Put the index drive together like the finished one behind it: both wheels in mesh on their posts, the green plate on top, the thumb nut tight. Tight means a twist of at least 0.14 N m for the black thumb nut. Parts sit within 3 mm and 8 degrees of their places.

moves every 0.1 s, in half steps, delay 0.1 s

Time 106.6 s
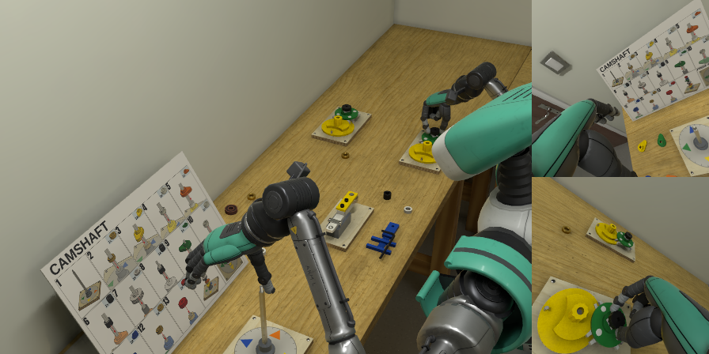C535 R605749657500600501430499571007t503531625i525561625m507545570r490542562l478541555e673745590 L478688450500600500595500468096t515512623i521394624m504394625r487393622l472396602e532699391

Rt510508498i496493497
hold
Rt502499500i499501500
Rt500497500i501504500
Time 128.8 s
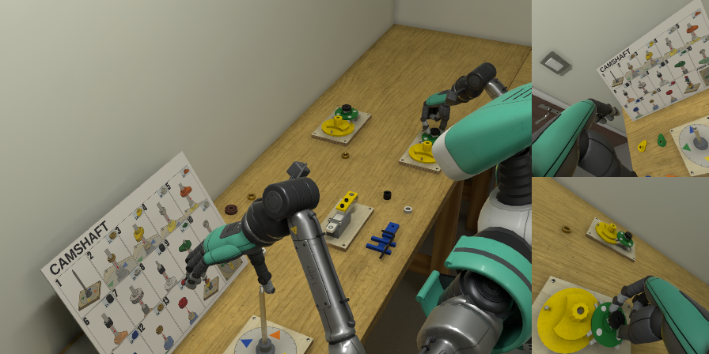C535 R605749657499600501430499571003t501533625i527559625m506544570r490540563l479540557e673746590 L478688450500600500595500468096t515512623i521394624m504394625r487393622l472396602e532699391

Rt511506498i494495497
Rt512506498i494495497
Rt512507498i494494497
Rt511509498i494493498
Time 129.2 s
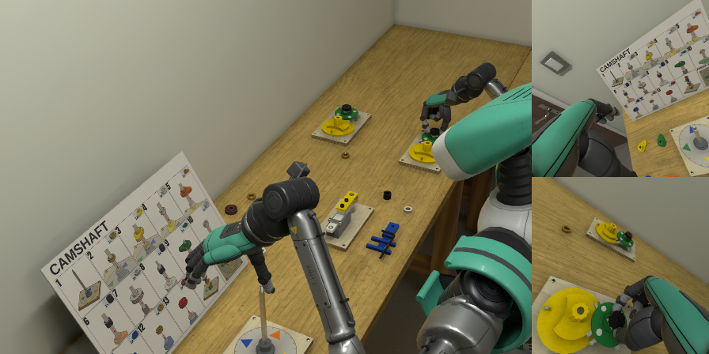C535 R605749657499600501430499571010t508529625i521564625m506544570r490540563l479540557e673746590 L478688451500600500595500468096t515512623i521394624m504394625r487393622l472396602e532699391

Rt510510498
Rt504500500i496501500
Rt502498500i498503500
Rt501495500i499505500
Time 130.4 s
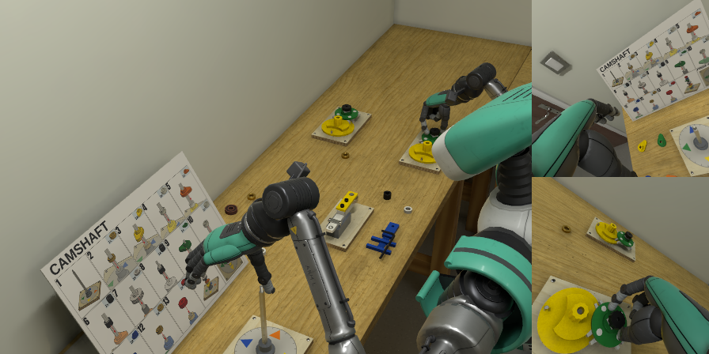C535 R605749657500600501430499571002t499534625i530559625m506544570r490540563l479540557e673746590 L478688450500600500595500468096t515512623i521394624m504394625r487393622l472396602e532699391

Rt509506500i495494498
Rt509505499
Rt510505499i495495498
Rt510505499i494495498
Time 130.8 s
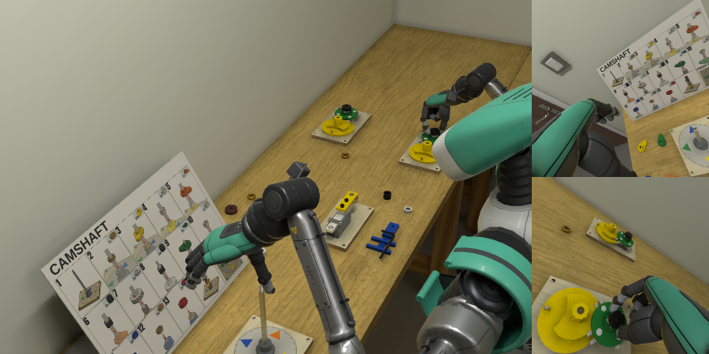C535 R605749657499600501430499571004t502533625i527560625m506544570r490540563l479540557e673746590 L478688451500600500595500468096t515512623i521394624m504394625r487393622l472396602e532699391

Rt511506498i494495497
Rt512507498i494494497
Ri494493497
Rt511509498i495492498
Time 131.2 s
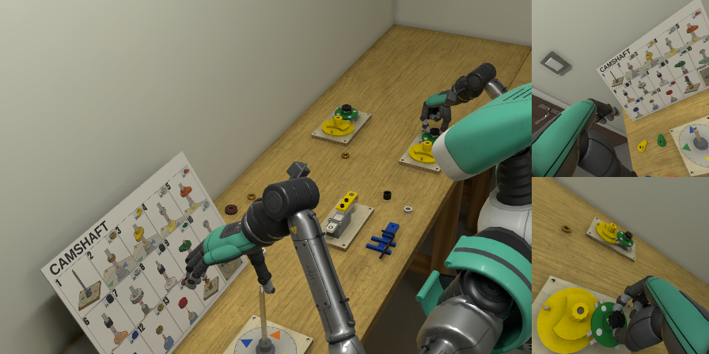C535 R605749657499600501430499571010t509529625i520564625m506544570r490540563l479540557e673746590 L478688451500600500595500468096t515512623i521394624m504394625r487393622l472396602e532699391

Ri497492498
Rt504499499i498502500
Rt502496500i499505500
Rt501496500i500505500
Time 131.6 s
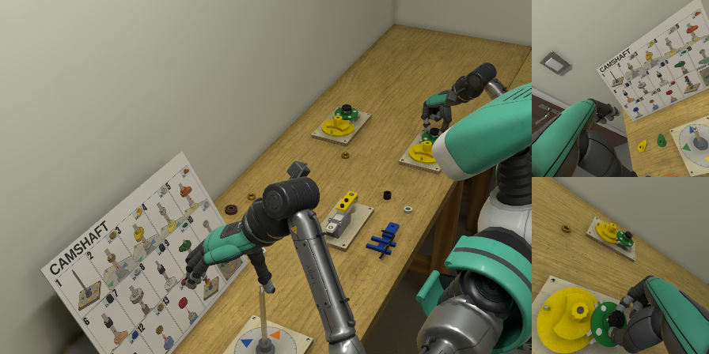C535 R605749657499600501430499571014t514526625i516567625m506544570r490540563l479540557e673746590 L478688451500600500595500468096t515512623i521394624m504394625r487393622l472396602e532699391

Rt495498500i504503500
Rt489502500i511498500
Rt485506500i514494500
Rt487508500i512493500
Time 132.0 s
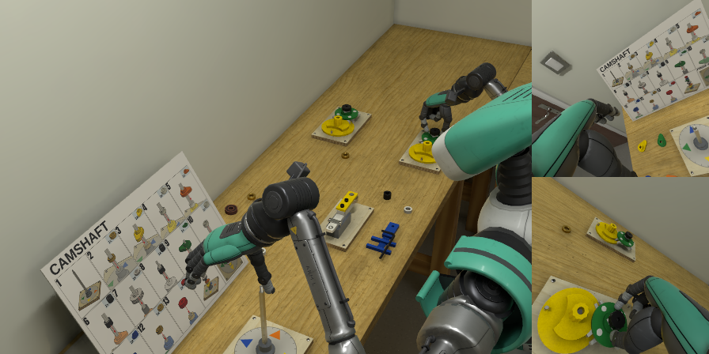C535 R605749657500600501430499571014t504526625i526567625m506544570r490540563l479540557e673746590 L478688450500600500595500469096t515512623i521394624m504394625r487393622l472396602e532699391

Rt495509499i504492499
Rt504510499i498491498
Rt509511499i494489497
Rt510506500i495493498
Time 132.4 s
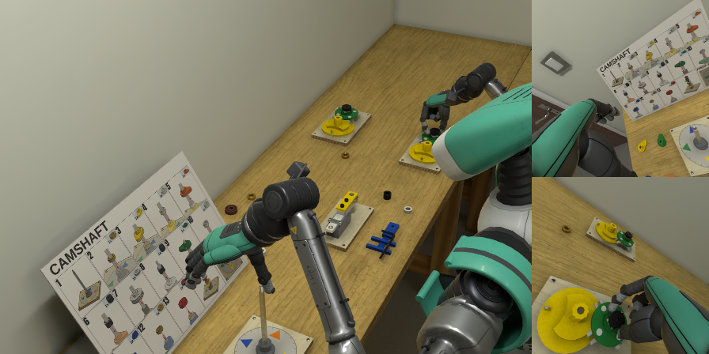C535 R605749657500600501430499571001t500535625i529559624m506544570r490540563l479540557e673746590 L478688450500600500595500468096t515512623i521394624m504394625r487393622l472396602e532699391

hold
Rt509505499i495494498
Rt510505499i494495498
Rt511506499i493495498
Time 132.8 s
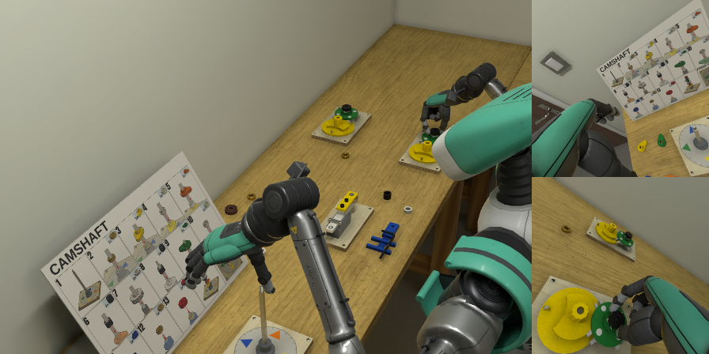C535 R605749657499600501430499571004t502533624i526560625m506544570r490540563l479540557e673746590 L478688451500600500595500468096t515512623i521394624m504394625r487393622l472396602e532699391

Rt512506498i494495497
Rt511507498i494494497
Rt511508498i495493498
Rt510509498i496492498
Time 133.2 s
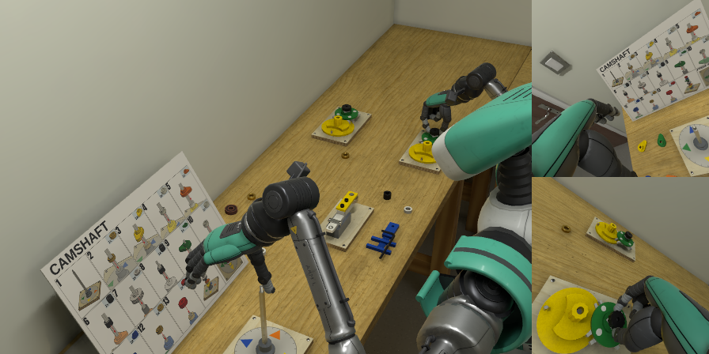C535 R605749657499600501430499571010t510529625i518564625m506544570r490540563l479540557e673746590 L478688451500600500595500468096t515512623i521394624m504394625r487393622l472396602e532699391

Rt505499500i497501500
Rt503496500i499504500
Rt501495500i499505500
Rt498497500i503504500
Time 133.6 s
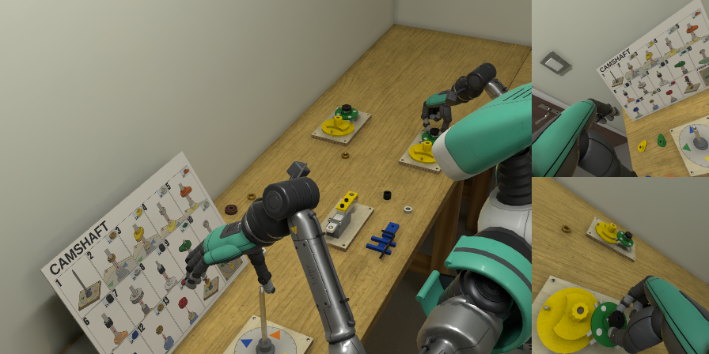C535 R605749657499600501430499571016t514525625i515568625m506544570r490540563l479540557e673746590 L478688450500600500595500468096t515512623i521394624m504394625r487393622l472396602e532699391

Rt491500500i509500500
Rt486504500i514495500
Rt485508500i513492500
Rt492509499i507492499
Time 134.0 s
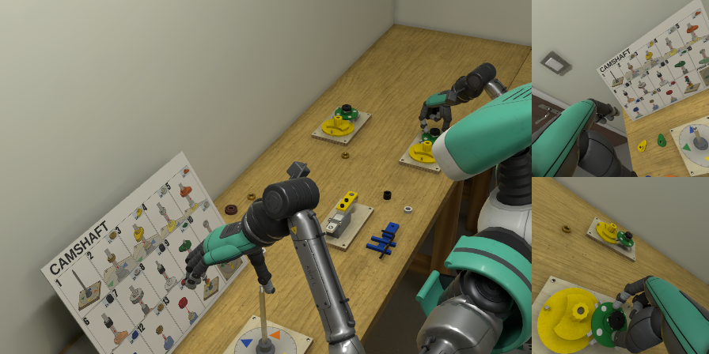C535 R605749657500600501430499571012t501527625i529565625m506544570r490540563l479540557e673746590 L478688450500600500595500468096t515512623i521394624m504394625r487393622l472396602e532699391

Rt501510499i500492499
Rt507510499i495490498
Rt508509499i494490498
Rt509506500i496494498
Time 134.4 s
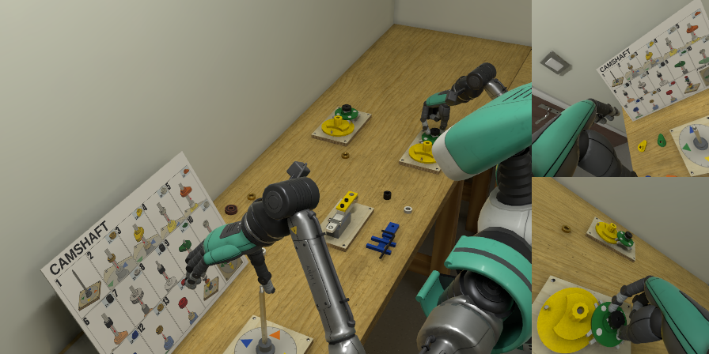C535 R605749657500600501430499571001t500535624i529558625m506544570r490540563l479540557e673746590 L478688450500600500595500468096t515512623i521394624m504394625r487393622l472396602e532699391

Rt509505500i495495498
Rt510505500i495495498
Rt511505499i494495498
Rt512506498i494495497
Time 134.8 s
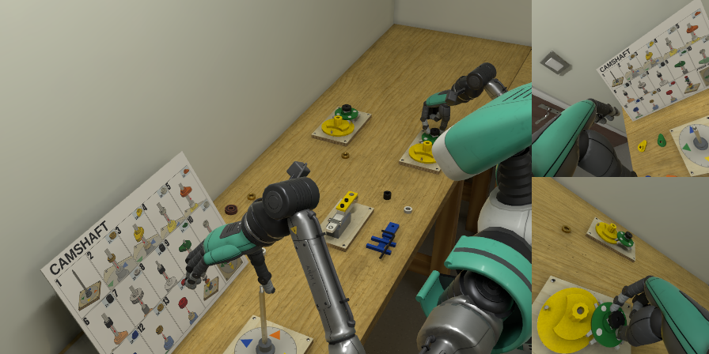C535 R605749657499600501430499571006t503532625i525561625m506544570r490540563l479540557e673746590 L478688450500600500595500468096t515512623i521394624m504394625r487393622l472396602e532699391

Rt512507498i494494497
Rt512508497i494493497
Ri495492498
Rt509510498
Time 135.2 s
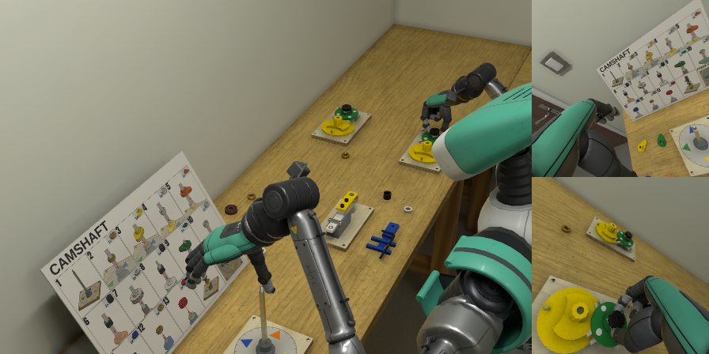C535 R605749657500600501430499571011t511528625i517564625m506544570r490540563l479540557e673746590 L478688451500600500595500468096t515512623i521394624m504394625r487393622l472396602e532699391

Rt503499500i498503500
Rt502496500i499505500
R499500498t500496500i501505500
Rt494499500i506502500
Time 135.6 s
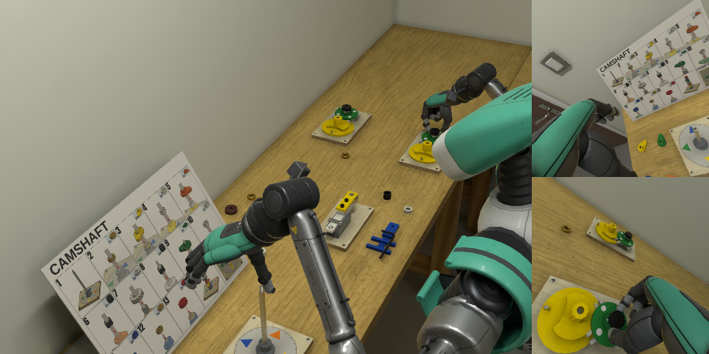C535 R605749657499600501430499571017t514524625i515569625m506544570r490540563l479540557e673746590 L478688450500600500595500468096t515512623i521394624m504394625r487393622l472396602e532699391

Rt488503500i512498500
Rt485507500i514494500
Rt489508500i510492500
Rt497509499i503492499
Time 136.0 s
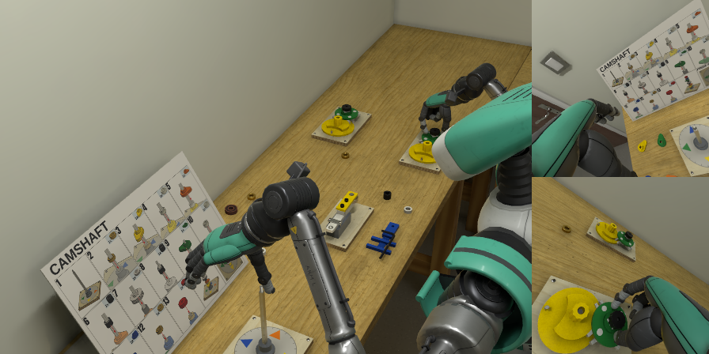C535 R605749657500600501430499571010t499529625i531564626m506544570r490540563l479540557e673746590 L478688450500600500595500468096t515512623i521394624m504394625r487393622l472396602e532699391

Rt505510499i497490498
Rt508511499i494490497
Rt509506500i495493498
Rt509505500i495494498
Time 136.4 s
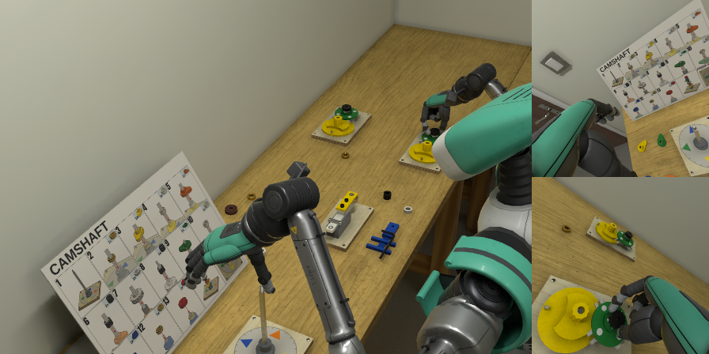C535 R605749657500600501430499571002t500535625i528559625m506544570r490540563l479540557e673746590 L478688450500600500595500468096t515512623i521394624m504394625r487393622l472396602e532699391

Rt509505499i495495498
Rt511505499i495495498
Rt511506498i494495497
Rt512507498i494494497
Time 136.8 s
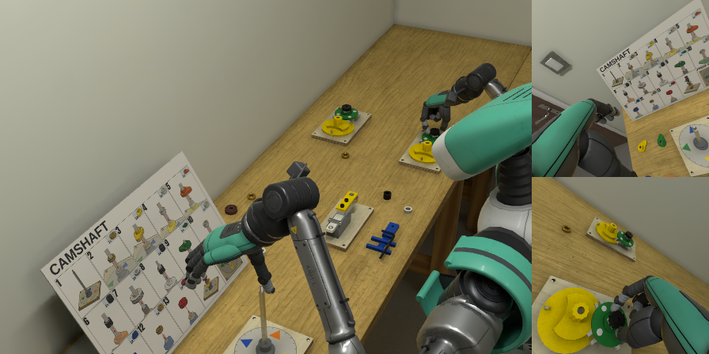C535 R605749657499600501430499571007t504531625i524562625m506544570r490540563l479540557e673746590 L478688451500600500595500468096t515512623i521394624m504394625r487393622l472396602e532699391

Rt512508498i494493497
Rt511509498i495492498
Ri496492498
Rt504499500i497501500
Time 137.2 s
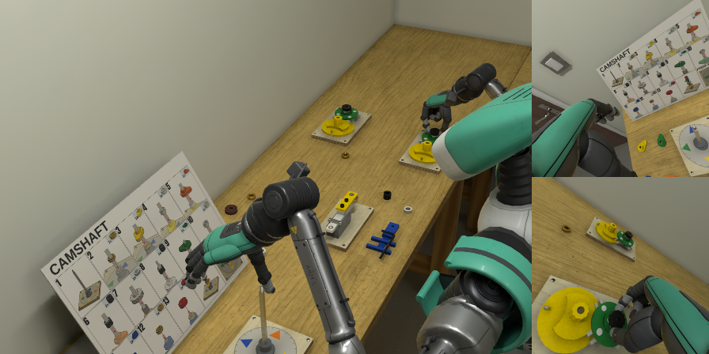C535 R605749657499600501430499571011t513528625i517565625m506544570r490540563l479540557e673746590 L478688451500600500595500468096t515512623i521394624m504394625r487393622l472396602e532699391

Rt502496500i498504500
Rt501496500i500505500
Rt497498500i504503500
Rt490501500i510500500
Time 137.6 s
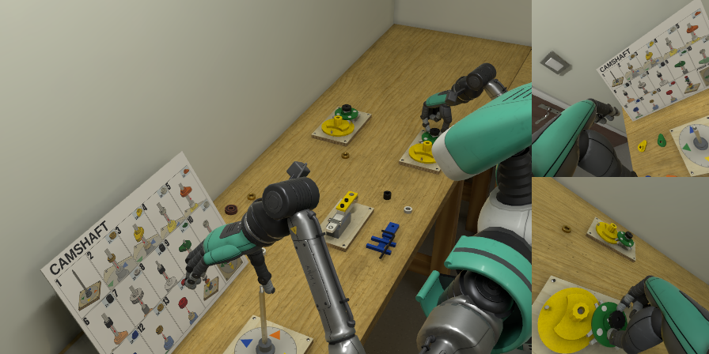C535 R605749657500600501430499571017t514524625i516570625m506544570r490540563l479540557e673746590 L478688450500600500595500469096t515512623i521394624m504394625r487393622l472396602e532699391

Rt485505500i514495500
Rt486508500i513493500
Rt494509499i506492499
Rt502510499i498491498
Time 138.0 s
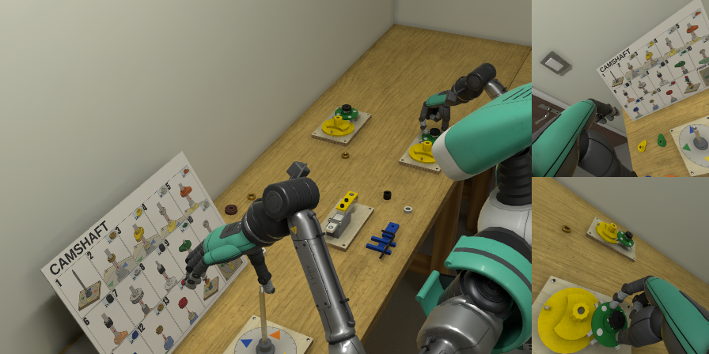C535 R605749657500600501430499571007t498531625i532563625m506544570r490540563l479540557e673746590 L478688450500600500595500468096t515512623i521394624m504394625r487393622l472396602e532699391

Rt508511499i494489498
Rt510507500
Ri496494499
Rt509505500i495495498
